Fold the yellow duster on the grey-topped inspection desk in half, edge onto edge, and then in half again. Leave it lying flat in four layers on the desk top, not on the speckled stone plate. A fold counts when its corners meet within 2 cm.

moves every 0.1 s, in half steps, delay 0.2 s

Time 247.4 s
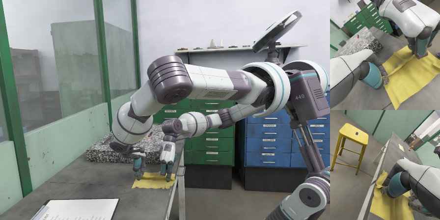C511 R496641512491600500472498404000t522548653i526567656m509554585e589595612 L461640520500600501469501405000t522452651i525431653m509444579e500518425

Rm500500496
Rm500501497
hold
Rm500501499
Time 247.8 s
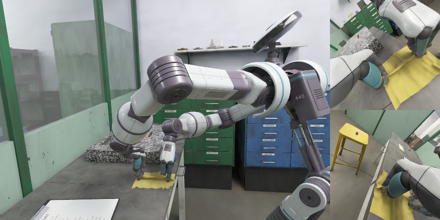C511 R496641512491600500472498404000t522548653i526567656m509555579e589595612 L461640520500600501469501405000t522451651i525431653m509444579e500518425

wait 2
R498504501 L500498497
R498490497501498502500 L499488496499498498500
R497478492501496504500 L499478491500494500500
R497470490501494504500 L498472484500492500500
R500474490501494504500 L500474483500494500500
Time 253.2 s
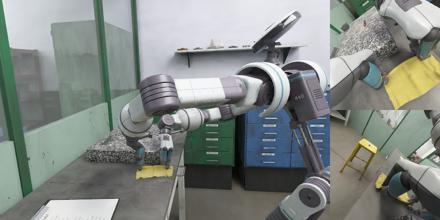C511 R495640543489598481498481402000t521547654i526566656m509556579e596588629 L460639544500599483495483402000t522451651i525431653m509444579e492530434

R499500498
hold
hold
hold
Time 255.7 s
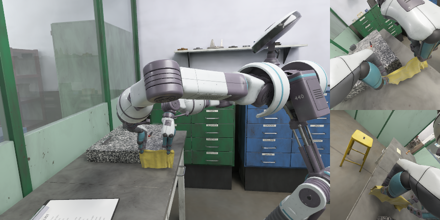C511 R497619540488599501481498402000t521547654i526566656m509556579e592567635 L462618547500600500480500402000t522451651i525431653m509444579e497517430

R485524432 L484524430
R487532433501500504500 L485532432
R487536438 L486538436
R489546444501500504500 L488546442
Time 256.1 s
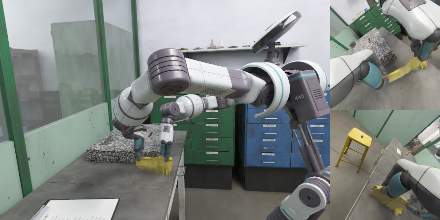C511 R494623527486599501481498402000t521547654i526566656m509556579e587568629 L459622535500600500480500402000t522451651i525431653m509444579e500512427

R490552448e493556456 L488550449
R493554456500500503500e498562457 L490554455
R494552465500500503500e504564460 L493552463
R494536475e505548469 L495538472
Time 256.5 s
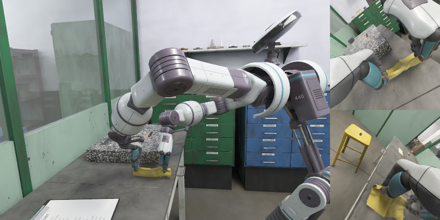C511 R492634515485599501481498402000t521547654i526566656m509556579e583579617 L457633522500600500480500402000t522451651i525431653m509444579e502513425

R497526482500500503500e507542475 L499526481
R497510492e505520489 L499510491
Re502508496
hold
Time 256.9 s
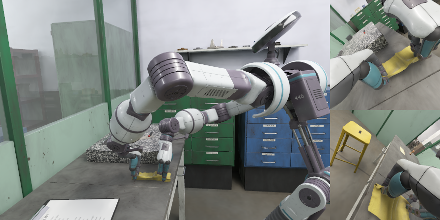C511 R491640511483599501481498402000t521547654i526566656m509556579e584586612 L456639518500600500480500402000t522451651i525431653m509444579e501515424

hold
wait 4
Li501497500
hold
Li501497500
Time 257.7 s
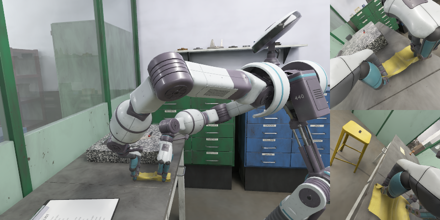C511 R491640511483598501481498402000t521547654i526566656m509556579e584586612 L456639518500600500480500402000t522451651i525431653m509444579e501515424

Li501497500
Li501497500
Li501497500
Li501497500
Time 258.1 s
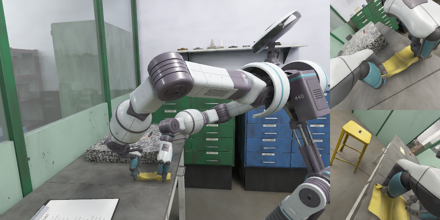C511 R491640511483598501481498402000t521547654i526566656m509556579e584586612 L456639518500600500480500402000t522447650i526426653m509444579e501515424

Li501496500
Li502496500
Li502495501
Li502495501
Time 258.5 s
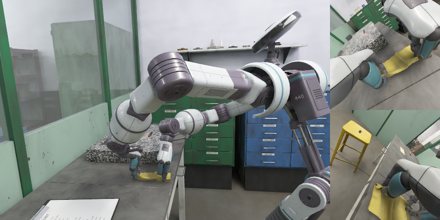C511 R491640511483598501481498402000t521547654i526566656m509556579e584586612 L456639518500600500480500402000t522446650i528422653m509444579e501515424

Li501495501
Li500495500
Li500495500
Li500495500
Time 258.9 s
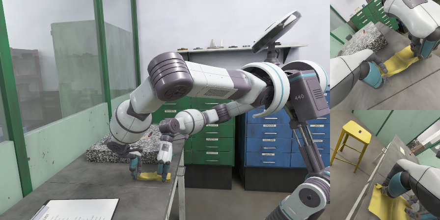C511 R491640511483598501481498402000t521547654i526566656m509556579e584586612 L456639518500600500480500402000t522446650i530416654m509444579e501515424

hold
hold
hold
hold
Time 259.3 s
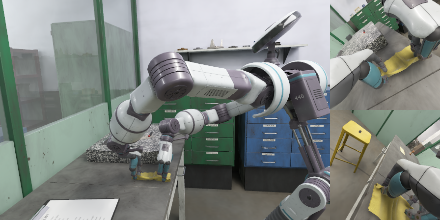C511 R491640511483598501481498402000t521547654i526566656m509556579e584586612 L456639518500600500480500402000t522446650i530410654m509444579e501515424

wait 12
L500500503
L500500507
L501502509
L501502509
L502500506
L502500506
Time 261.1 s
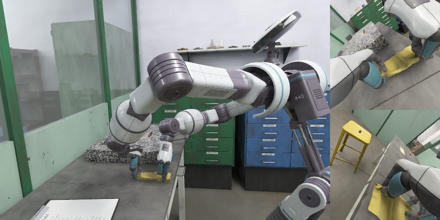C511 R491640511483598501481498402000t521547654i526566656m509556579e584586612 L456639519500600500480500402000t522446650i530410654m509444579e501516425

hold
L501500502
hold
hold
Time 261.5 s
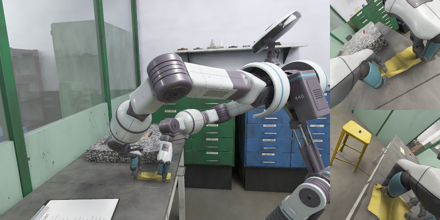C511 R491640511483598501481498402000t521547654i526566656m509556579e584586612 L456639520500600500480500402000t522446650i530410654m509444579e500516425

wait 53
L500498500t499509504i492498500m500502514
L500496500t499507504i492499501
Lt499505503i494501500
L500498500t500498501i499504500
Lt500496500i500506500
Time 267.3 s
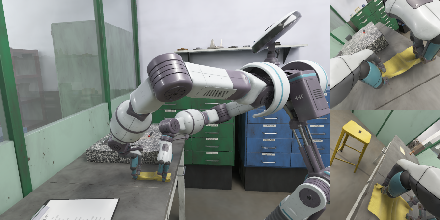C511 R491640511483598501481498402000t521547654i526566656m509556579e584586612 L456639520500600500480500402005t521453653i523408655m509446591e501516425

Lt500496500
Lt500496500i500505500
Lt500495500i501506500
Li501506500
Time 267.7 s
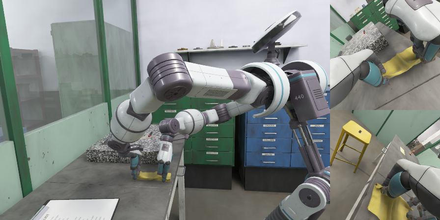C511 R491640511483598501481498402000t521547654i526566656m509556579e584586612 L456639520500600500480500402000t521450653i522414655m509446592e501516425

Li501506500
Li500506500
Li500505500
Li501506500
